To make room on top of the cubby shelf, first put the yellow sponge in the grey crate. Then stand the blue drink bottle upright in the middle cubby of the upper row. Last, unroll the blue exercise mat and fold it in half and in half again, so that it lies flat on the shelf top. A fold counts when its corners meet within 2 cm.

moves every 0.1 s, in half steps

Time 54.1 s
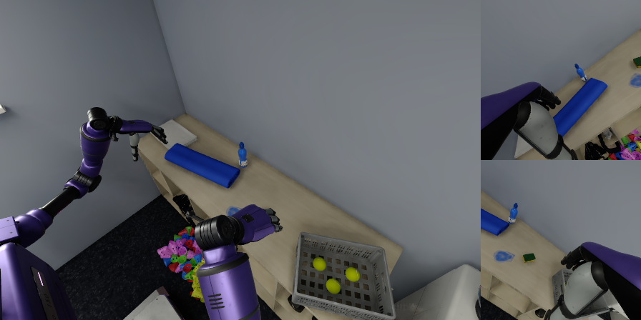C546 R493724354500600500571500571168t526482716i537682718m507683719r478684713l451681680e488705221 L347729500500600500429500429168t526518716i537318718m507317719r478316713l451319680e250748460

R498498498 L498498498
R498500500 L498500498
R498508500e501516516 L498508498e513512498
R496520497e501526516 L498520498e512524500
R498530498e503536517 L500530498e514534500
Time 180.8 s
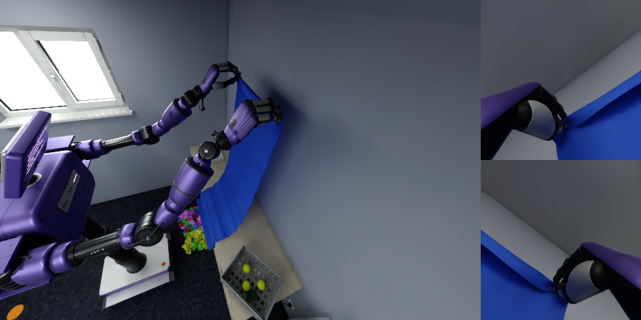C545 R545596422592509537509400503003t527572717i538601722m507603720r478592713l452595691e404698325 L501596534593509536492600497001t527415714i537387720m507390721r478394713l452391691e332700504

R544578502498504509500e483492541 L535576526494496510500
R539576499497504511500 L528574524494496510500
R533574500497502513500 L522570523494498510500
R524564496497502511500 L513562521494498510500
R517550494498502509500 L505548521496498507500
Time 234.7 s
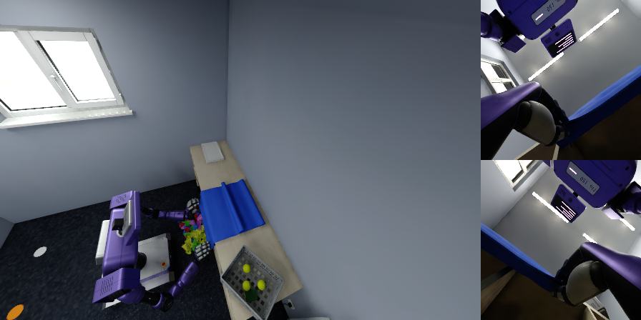C545 R452957393571436528440424476005t526563719i537595721m507594721r478588713l452592691e364999281 L406953506572436527560577524004t526436719i537406721m507406721r478412713l452408692e258999491

R493478498497500505500e488506493 L493484498495500505500e514532303
R486456495497500511500 L485470499491498513500
R482438494496498515500 L481452496490496517500
R477416491493498520500 L476424493488496517500
R476402487491500523500e465500439 L475412490487498522500
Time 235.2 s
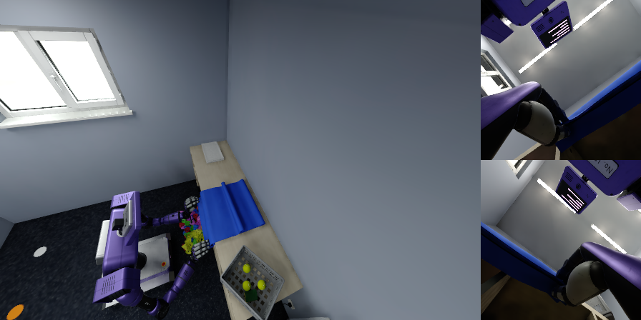C545 R450942392581450531454413481004t526563719i537594721m507593721r478588713l452592691e357999269 L404940505581450531546587518004t526436719i537407721m507406721r478412713l452409692e249999463

R472394488491500521500e463502449 L473404490489498521500
R477388489492498518500t503534488e471502466 L475398492490498519500
R484388492496498515500 L482394494491498514500
R488386495497498513500 L489390497493498512500
R498386499498500509500 L498388500496498507500
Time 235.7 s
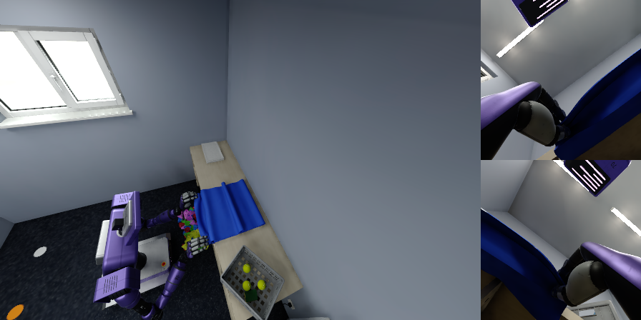C545 R447914391590473535474404490004t527563719i537594721m507593720r478588713l452592691e346999260 L402914504590473535525596510004t526437719i537407721m507406721r478412713l452409692e237999456

R504384499499500506500 L502384501497498505500
R508386500501500504500e508514568 L507384502497498505500
R508384500501500504500e504516585 L505384503497498503500
R506396501501500504500e506512591 L505396503499498502500
R504410499501500504500e512506585 L504410501499498502500
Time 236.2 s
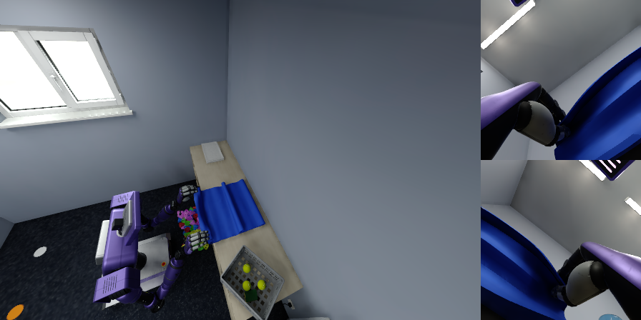C545 R450886392592483536483402494004t527563719i537594721m507593720r478588713l452592691e342999281 L404886506592484536515599506004t526437719i537407721m507406721r478412713l452409692e255999456

R504420499501500504500e532496566 L504418501499498502500
R506414499503500503500e586472523 L506416501498498500500e583484513
R504408499502502501500e616454497 L506414501498498500500i498519493
R504408499499502502500e614448505 L506412501499500502500e586476543
R506406501497500505500e613442516 L506406501499500504500e593468568
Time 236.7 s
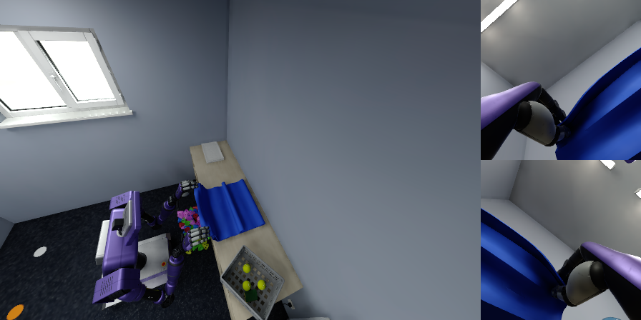C545 R453865393593490536490401496004t527562719i537594721m507592720r478588713l452592691e364999289 L407865507593491537508600502004t526437719i537408721m507406721r478412713l452409692e278999462

R507400502498498507500m501490496e616430521 L507398502499498506500e600458581
R505394503498498507500i499481493e612422529 L505394503499498506500i498519493e607446569
R502394501498500507500e603418533 L504396501499500504500e608438556
R504396501497500505500e595416537 L504396501499500504500e606430546
R504394501497500505500e585414537 L504392499499498504500e606422540
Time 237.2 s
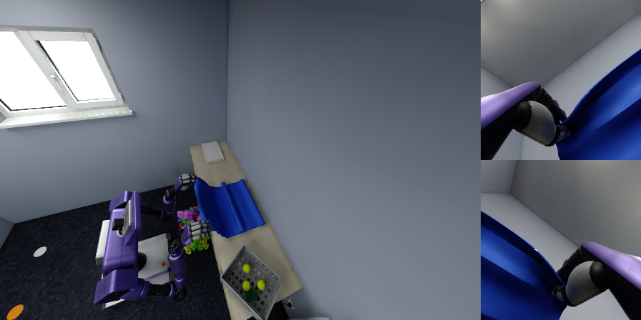C545 R456840395593499537499400499004t527562719i538593720m507592720r478588713l452592691e395977298 L410840508593500537500600499004t526438719i538408721m507407721r478412713l452409692e309991480

R504390499499500502500e577412539 L504388499499498502500e602414537
R501386498500500502500e569410539 L502388500500500502500e594410533
R502388500500500502500e561410539 L504390499500500502500e582406542
R502388500500500502500e552410537 L502388500500500500500e568402560
R499388496500500500500e545410534 L500388500500498500500e557400564
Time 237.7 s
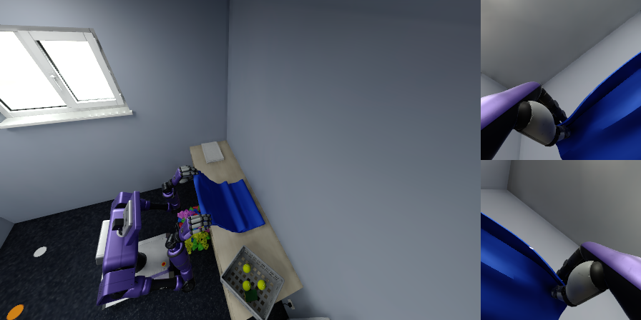C545 R459812396593504537504400501004t527562719i538593720m507592720r478588713l452592691e415949311 L413812509593505537496600497004t526438719i538409721m507407721r478412713l452409692e335963494

R501386498500500500500e540410531 L500386500500498502500e554396547
R501382498500500500500e534406531 L501382498500500502500e550392535
R499382496500500500500e528406530 L500382498500500502500e531388560
R498384499500500502500e523410527 L498386500e512390584
R500386500e518412524 L500388502502500500500e502392584
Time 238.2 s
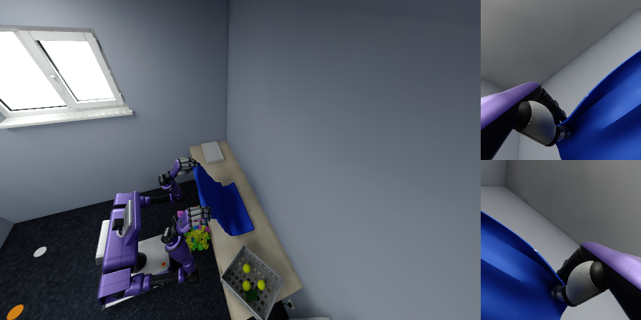C545 R461784397593509536508400504004t527561719i538593720m507591720r478588713l452592691e425917321 L415784510592509538492600495004t526438719i538409721m507407721r478412713l452409692e348927510

R501386498502500500500e513416521 L502386501502502500500e491388582
R501386496502500500500e507418519 L500384500500502500500e483388576
R500384498502500500500e502418516 L496384501500500500500e479390565
R500386498502500500500 L498386500502500500500e488402536
R501390498502500500500 L500390502502502500500e499416506
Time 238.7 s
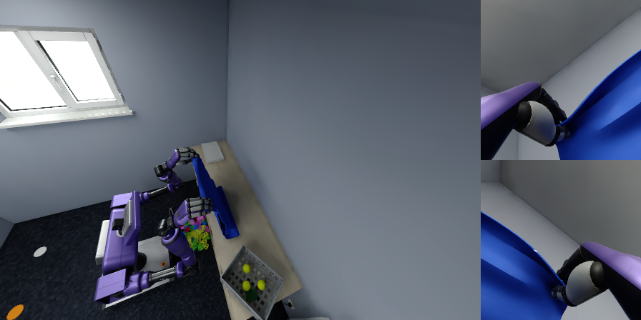C545 R463755397592514536513401505004t527561719i538593720m507591720r478588713l452592691e427887328 L417755511592514538487599494004t526438719i538409721m507407721r478412713l452409692e346890526

R501402498501500498500e501428485 L502402500502502500500e500432500
R498414499e507432451 L498414500501502498500e488444511
R494434493503500495500e507452445 L493436498e490472511
R497456495e507478459 L494458499e497496503
R497478497e507506476 L498478500
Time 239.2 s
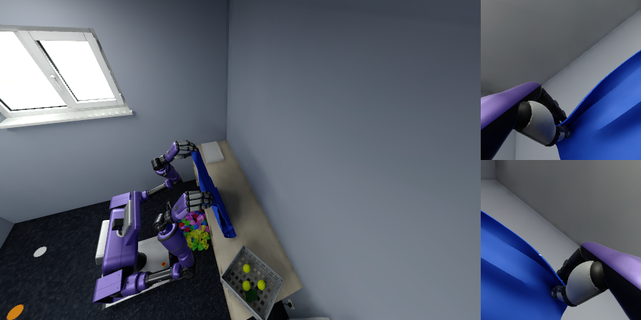C545 R464739398592516535514401506004t527561719i538593720m507591720r478588713l452592691e427864321 L418739511592517537485599494004t526438719i538409721m507407721r478412713l452409692e345870526

R499488496 L500488500
hold
hold
hold
R495496497
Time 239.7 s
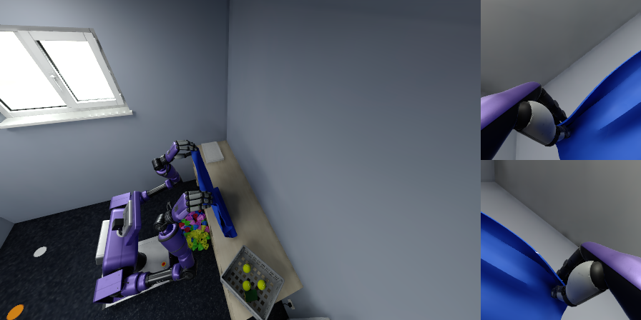C545 R464738397592514536513401505004t527561719i538593720m507591720r478588713l452592691e427864319 L418738511592514537487599494004t526438719i538409721m507407721r478412713l452409692e345871526

hold
R495494497 L496496499
R491484496e499516515 L491484496e506510490
R488468495e493510531 L486470495e508500482
R486456495e486500536 L485456496e505488478
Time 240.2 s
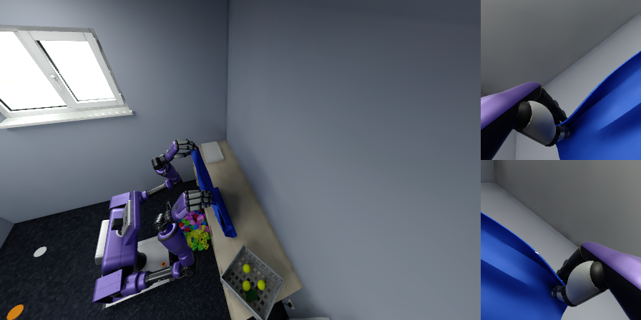C545 R464735397592513536513401505004t527561719i538593720m507591720r478588713l452592691e426863323 L418734511592514536487599495004t526438719i538409721m507407721r478412713l452409692e346869524

R486446493e483490533 L486446495500498498500e503478477
R489440497501502498500e483484533 L490440494e501470477
R495448497e486488526 L495448497e502476481
R498464500e489496515 L499464502e499490488
R498462499e491494513 L496462501e497492488
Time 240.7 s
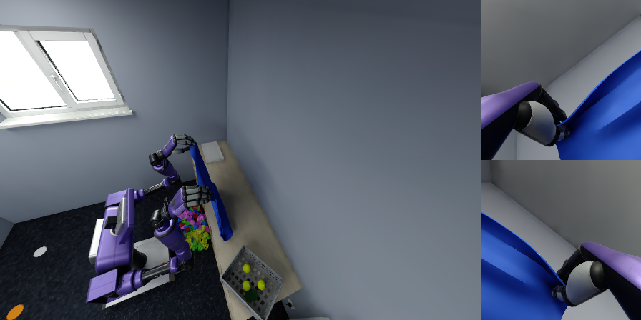C545 R463722397592513536512401505005t527561719i538593720m507591720r478588713l452592691e421854330 L417722511592514537487599494004t526438719i538409721m507407721r478412713l452409692e345857519

R493452498501500498500e489490513 L493452498e497486488
R491454496e488488511 L491454496e497484488
R493454496e488486511 L493456498e497484488
R500458498e488488511 L500458500e497484488
R500456500e489486513 L500456500e497482488
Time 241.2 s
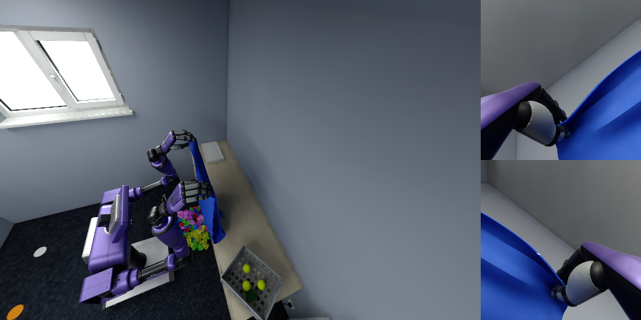C545 R463711397592513537512401505005t527561719i538593720m507591720r478588713l452592691e417845333 L417710510592514537487599494005t526438719i538409721m507406721r478412713l452409692e343847515

R496460499e490490511 L496460499e498488490
R496464499e490494511 L496466499e498492490
R502462500e489492513 L500462500e499488488
R502464500e487492515 L502462500500500500500e501488485
R500472500500502500500e488498517 L500470500e501494485
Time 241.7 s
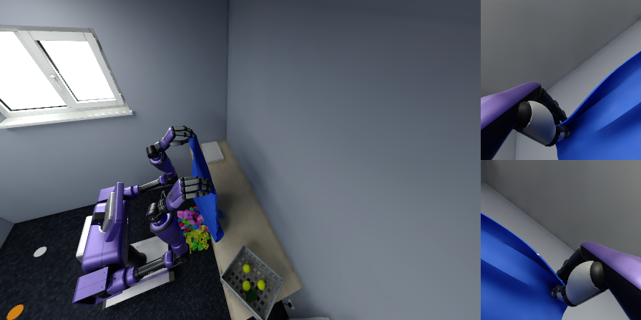C545 R463702397592513537512401505005t527561719i538593720m507591720r478588713l452592691e413838336 L418701511592514536487599494005t526438719i538409721m507406721r478412713l452409692e342839512

R500482500e490510517 L498482500e501506487
R500494500500500500500e493520514 L500496502e504522493
hold
hold
hold
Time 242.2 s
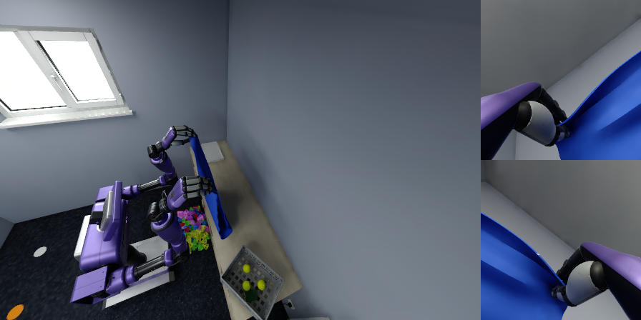C545 R465702398592514536513401505005t527561719i538593720m507591720r478588713l452592691e412838339 L420702511592515537487599494004t526438719i538409721m507407721r478412713l452409692e343839511

hold
hold
hold
hold
hold
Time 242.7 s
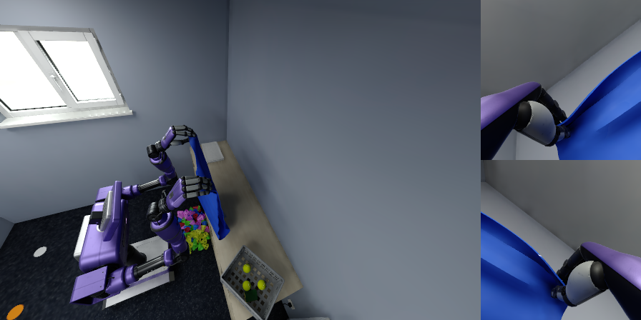C545 R464701398592514536513401505005t527561719i538593720m507591720r478588713l452592691e412837339 L419701511592515537487599494004t526438719i538409721m507406721r478412713l452409692e343838511

R493492496
hold
hold
hold
hold
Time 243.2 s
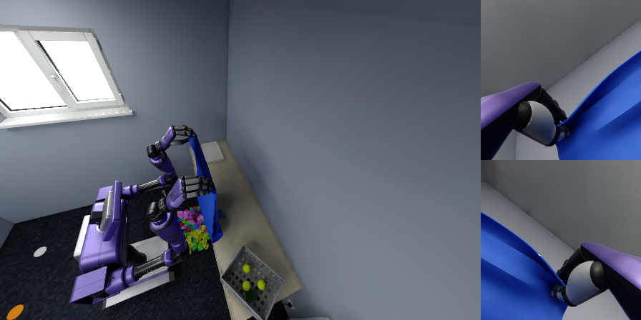C545 R464701398592514536513401505005t527561719i538593720m507591720r478588713l452592691e412837339 L419701511592514537487599494004t526438719i538409721m507407721r478412713l452409692e343838511

hold
hold
hold
hold
hold
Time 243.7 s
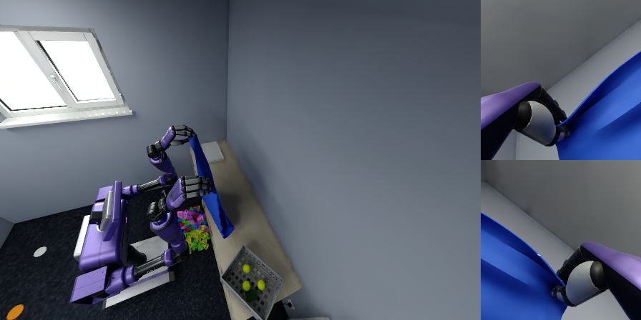C545 R464701398592514536513401505005t527561719i538593720m507591720r478588713l452592691e412837339 L419701511592514537487599494004t526438719i538409721m507407721r478412713l452409692e343838511

hold
hold
hold
hold
hold
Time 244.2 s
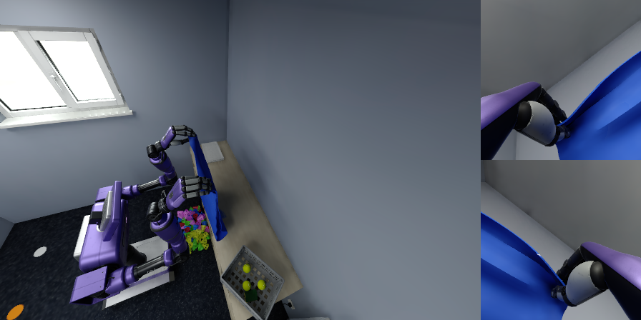C545 R464701398592514536513401505005t527561719i538593720m507591720r478588713l452592691e412837339 L419701511592514537487599494004t526438719i538409721m507407721r478412713l452409692e343838511

hold
hold
hold
hold
hold
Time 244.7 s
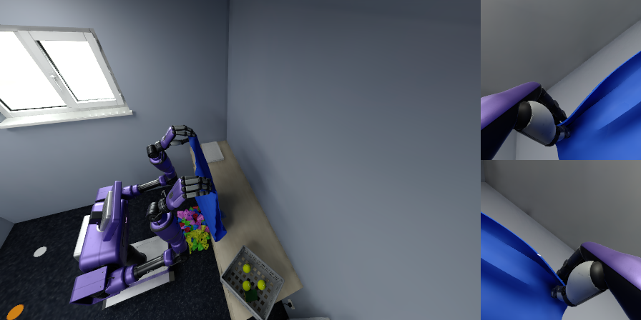C545 R464701398592514536513401505005t527561719i538593720m507591720r478588713l452592691e412837339 L418701511592514537487599494004t526438719i538409721m507406721r478412713l452409692e343838511

hold
hold
hold
hold
hold
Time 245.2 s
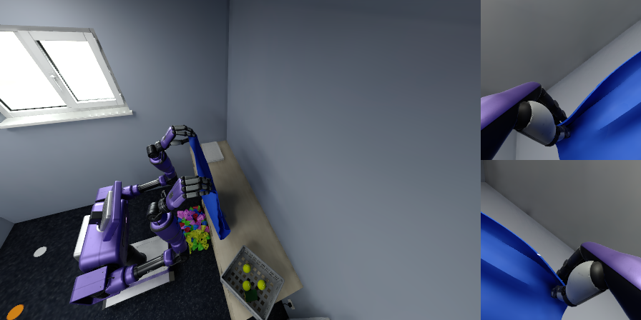C545 R464701398592514536513401505005t527561719i538593720m507591720r478588713l452592691e412837339 L418701511592514537487599494004t526438719i538409721m507407721r478412713l452409692e343838511

hold
hold
hold
hold
hold
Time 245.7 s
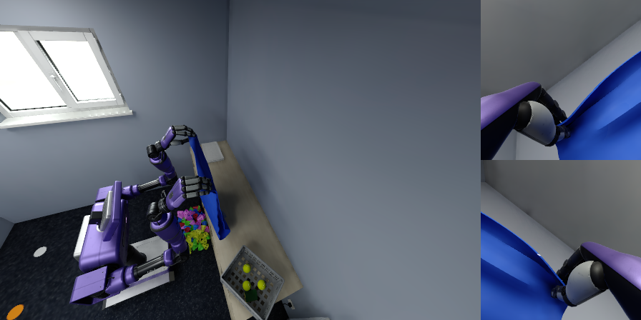C545 R464701398592514536513401505005t527561719i538593720m507591720r478588713l452592691e412837339 L418701511592514537487599494004t526438719i538409721m507407721r478412713l452409692e343838511

hold
hold
hold
hold
hold
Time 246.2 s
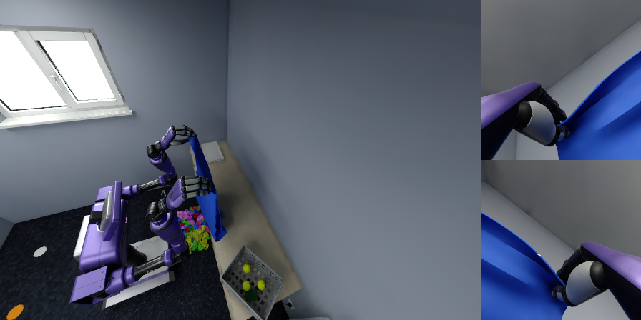C545 R464701398592514536513401505005t527561719i538593720m507591720r478588713l452592691e412837339 L418701511592514537487599494004t526438719i538409721m507407721r478412713l452409692e343838511

hold
hold
hold
hold
hold
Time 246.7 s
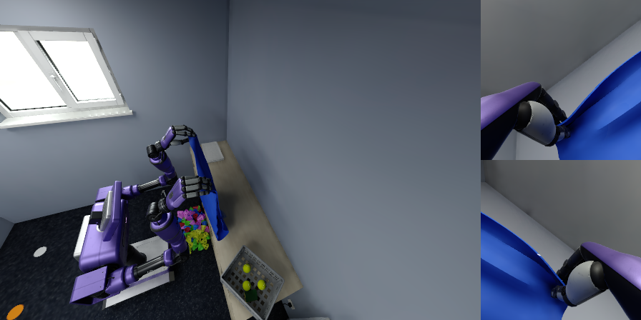C545 R464701398592514536513401505005t527561719i538593720m507591720r478588713l452592691e412837339 L418701511592514537487599494004t526438719i538409721m507407721r478412713l452409692e343838511

hold
hold
hold
hold
hold
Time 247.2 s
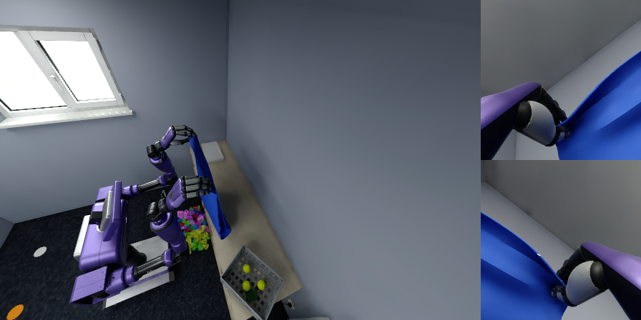C545 R464701398592514536513401505005t527561719i538593720m507591720r478588713l452592691e412837339 L418701511592514537487599494004t526438719i538409721m507407721r478412713l452409692e343838511

hold
hold
hold
hold
hold
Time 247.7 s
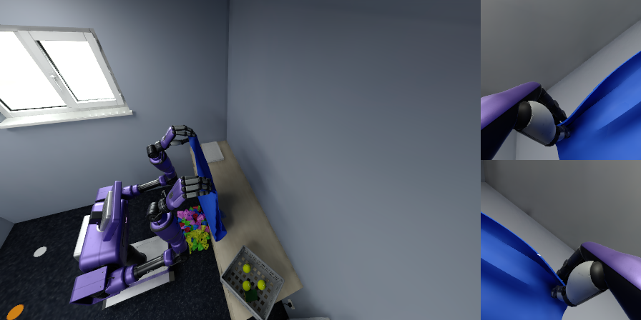C545 R464701398592514536513401505005t527561719i538593720m507591720r478588713l452592691e412837339 L418701511592514537487599494004t526438719i538409721m507407721r478412713l452409692e343838511

hold
hold
hold
hold
hold
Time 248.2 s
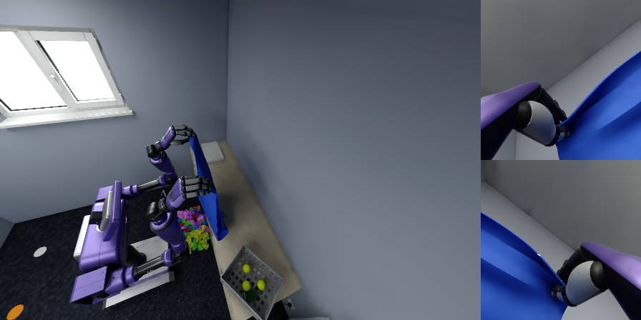C545 R464701398592514536513401505005t527561719i538593720m507591720r478588713l452592691e412837339 L418701511592514537487599494004t526438719i538409721m507407721r478412713l452409692e343838511

hold
hold
hold
hold
hold
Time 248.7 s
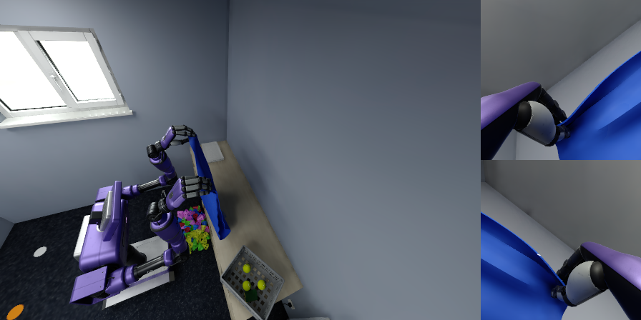C545 R464701398592514536513401505005t527561719i538593720m507591720r478588713l452592691e412837339 L418701511592514537487599494004t526438719i538409721m507407721r478412713l452409692e343838511

hold
hold
hold
hold
hold
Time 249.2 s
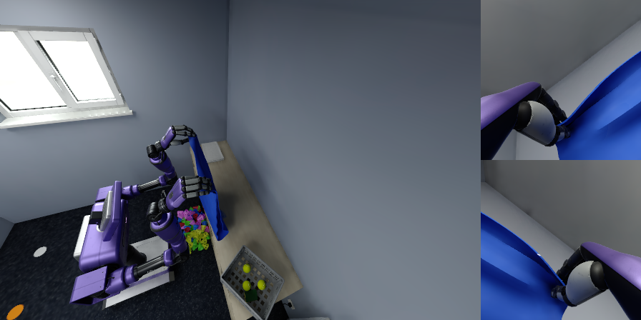C545 R464701398592514536513401505005t527561719i538593720m507591720r478588713l452592691e412837339 L418701511592514537487599494004t526438719i538409721m507407721r478412713l452409692e343838511

hold
hold
hold
hold
hold
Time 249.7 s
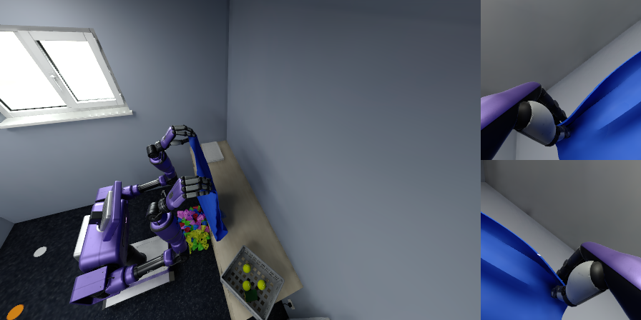C545 R464701398592514536513401505005t527561719i538593720m507591720r478588713l452592691e412837339 L418701511592514537487599494004t526438719i538409721m507407721r478412713l452409692e343838511

hold
hold
hold
hold
hold
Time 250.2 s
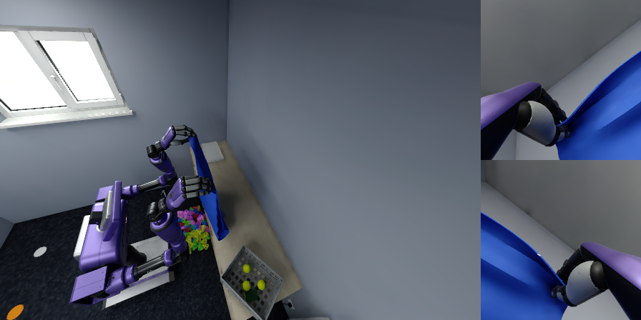C545 R464701398592514536513401505005t527561719i538593720m507591720r478588713l452592691e412837339 L418701511592514537487599494004t526438719i538409721m507407721r478412713l452409692e343838511

hold
hold
hold
hold
hold
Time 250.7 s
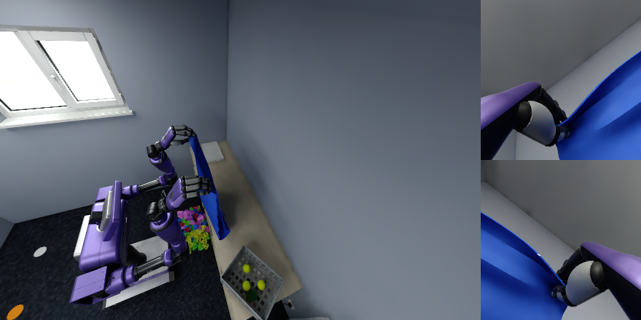C545 R464701398592514536513401505005t527561719i538593720m507591720r478588713l452592691e412837339 L418701511592514537487599494004t526438719i538409721m507407721r478412713l452409692e343838511

hold
hold
hold
hold
hold
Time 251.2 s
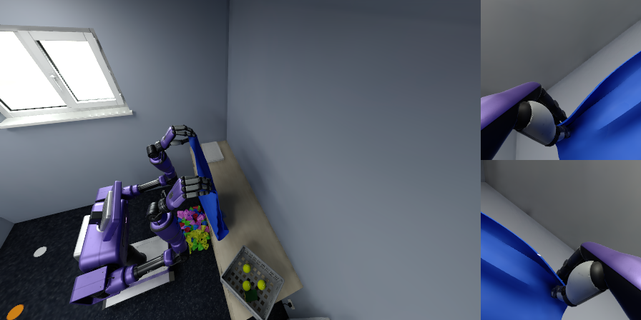C545 R464701398592514536513401505005t527561719i538593720m507591720r478588713l452592691e412837339 L418701511592514537487599494004t526438719i538409721m507407721r478412713l452409692e343838511

hold
hold
hold
hold
hold
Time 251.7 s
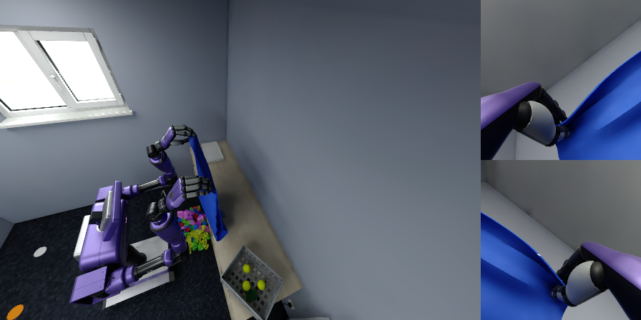C545 R464701398592514536513401505005t527561719i538593720m507591720r478588713l452592691e412837339 L418701511592514537487599494004t526438719i538409721m507407721r478412713l452409692e343838511

hold
hold
hold
hold
hold
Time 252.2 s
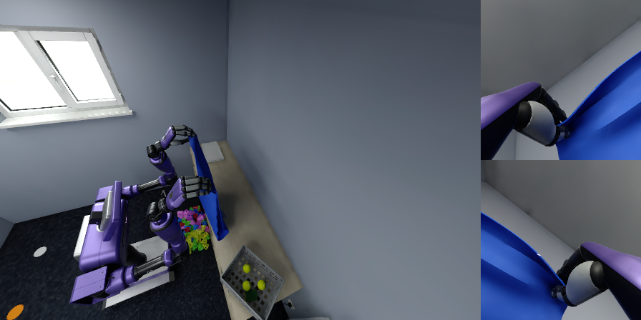C545 R464701398592514536513401505005t527561719i538593720m507591720r478588713l452592691e412837339 L418701511592514537487599494004t526438719i538409721m507407721r478412713l452409692e343838511

hold
hold
hold
hold
hold
hold
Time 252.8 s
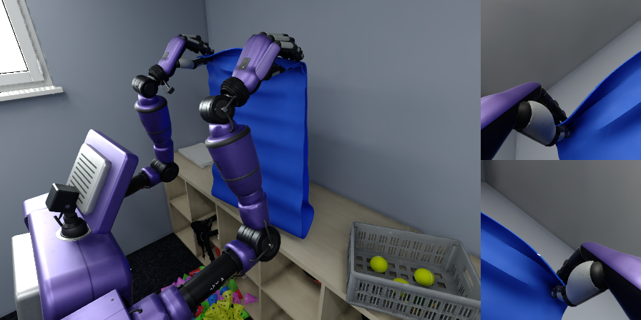C525 R537525503577514562511401509005t527561719i538593720m507591720r478588713l452592691e504661431 L459525597577514562489599491004t526438719i538409721m507407721r478412713l452409692e387662574

hold
hold
hold
hold
hold
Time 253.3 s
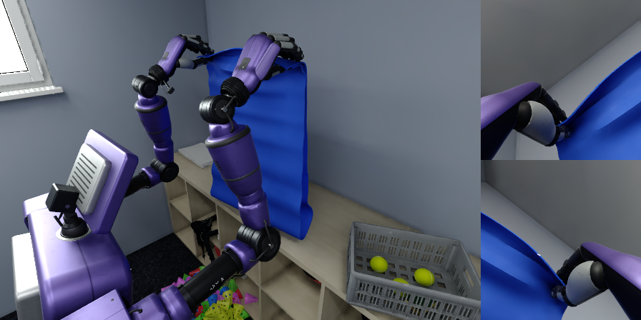C525 R537525503577514562511401509005t527561719i538593720m507591720r478588713l452592691e504661431 L459525597577514562489599491004t526438719i538409721m507407721r478412713l452409692e387662574

hold
hold
hold
hold
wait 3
R498502498e511520491 L498502500e493520508
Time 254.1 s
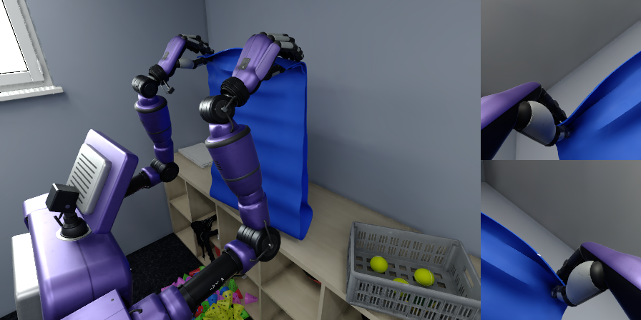C525 R537525503577514562511401509005t527561719i538593720m507591720r478588713l452592691e504661431 L459525597577514562489599491004t526438719i538409721m507407721r478412713l452409692e387662574

R502512502e519526479 L502512502e483528521
R510526507500500500500e530536468 L508528507500500500500e472536530
R515542511e537542456 L515542511e461546541
R517556511500498502500e546548439 L517556515500500502500e455560545
R515568511e553550423 L517570513e470576528
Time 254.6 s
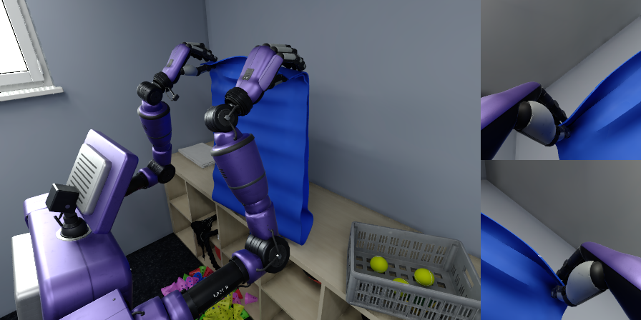C525 R540535505577514562512401508005t527561719i538593720m507591720r478588713l452592691e512667422 L463535600576515563489599490004t526438719i538409721m507407721r478412713l452409692e379669582

R511576509498498502500e554548415 L511576509e483588513
R510580507e538556436 L510580507e488590505
R512576507e519566463 L509576509498500504500e488584503
R515568513496498504500 L515570513
R529554522 L529556522
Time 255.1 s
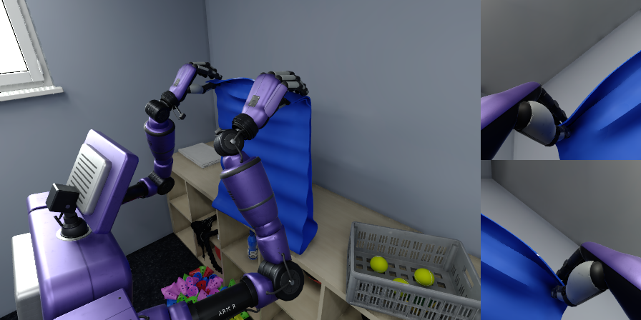C525 R544556509577515562512401509005t527561719i538593720m507591720r478588713l452592691e520681408 L467556603576516563488599490004t526438719i538409721m507407721r478412713l452409692e375689584

R544542535496500504500 L544542535498500504500
R561528548 L561526550
R572514557498500502500e496514504 L574514559498500504500
R580508562e495504508 L578508563
R582504564500498500500e491502515 L578504563500500500500
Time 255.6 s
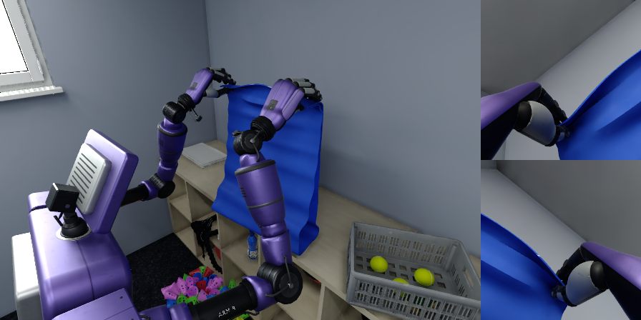C525 R562564523577519561515402512005t527561719i538593720m507591720r478588713l452592691e520684409 L485564618576520562484598488004t526438719i538409721m507407721r478412713l452409692e376692583

R580506566502498500500e498490504 L580508566e513496491
R580508564e504480496 L582508566500500496500e498484506
R580514558504500498500e497492508 L578514563e498488504
R578520559e486502523 L574522563502500496500e515498489
R574528559 L574530561e511498491
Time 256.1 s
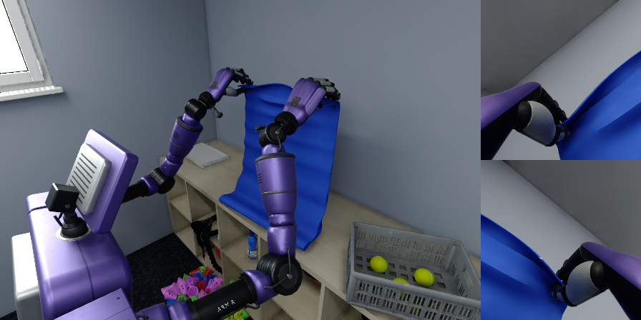C525 R585569542576522561517403514005t527561719i538593720m507591720r478588713l452592691e519677411 L508569636575523562482597486004t526438719i538409721m507407721r478412713l452409692e377685583

R574536559 L574536559e508492495
R572538557504500496500 L570538561e521494483
R572540557 L570540559e534496470
R572536555 L570540559e543490461
R571538553 L570540557e553480452
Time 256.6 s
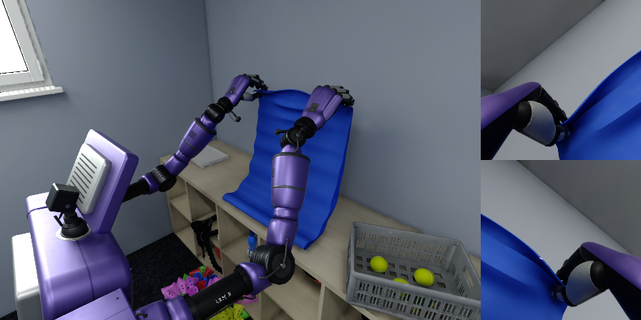C525 R605580558576522561517403514005t527561719i538593720m507591720r478588713l452592691e514674419 L527580653576522562482598487004t526438719i538409721m507407721r478412713l452409692e381680581

R569540549 L566540555e558472446
R561540542506502496500 L559542550e560468440
R544544531 L541544541500496496500e554478438
R527550522e461492547 L524544530e552488439
R515558511e472502532 L513552519e548506445
